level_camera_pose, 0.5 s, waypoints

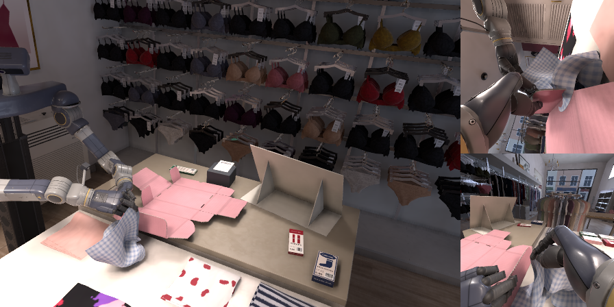R -300 665 958, 55 70 45, 83 -40 -38, 0, tips 9 49 121, 20 38 121, 6 60 131, -10 43 56, -22 42 51. L -314 746 1027, 69 52 -51, 27 46 84, 0, tips 13 -41 124, 25 -50 126, 4 -56 124, -10 -43 56, -22 -42 51. Base. Camera 820, 3 41 91, 100 -7 0
R425666490555570545583460462000t500500500i500500500m500500500r500500500l500500500 L421686507569552449527546584000t500500500i500500500m500500500r500500500l500500500 B500500500

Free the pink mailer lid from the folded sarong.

R428660492555570545583459462000t509522489i499495498m498474485 L421688507568553450527546585000t506471486i495514493m501514494
